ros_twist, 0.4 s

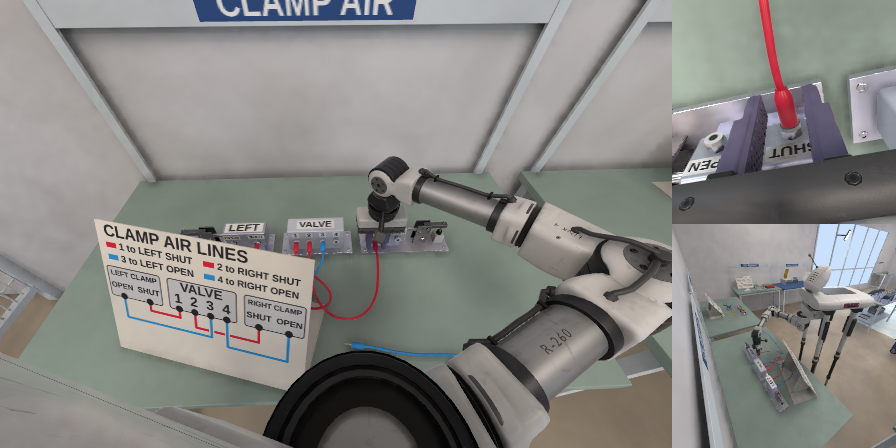R 673 34 66, 0 0 -100, -31 95 0, 28. Base. Head 16 49. Camera 245 21 624, 63 18 -76, 27 -96 0

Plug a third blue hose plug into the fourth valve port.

twist: {linear: {x: -0.001, y: -0.001, z: 0.036}, angular: {x: 0.00, y: 0.00, z: 0.02}}
gripper: {position: 0.028}
cmd_vel: {linear: {x: 0.000, y: 0.000}, angular: {z: 0.000}}
head: {pan: 0.00, tilt: 0.00}
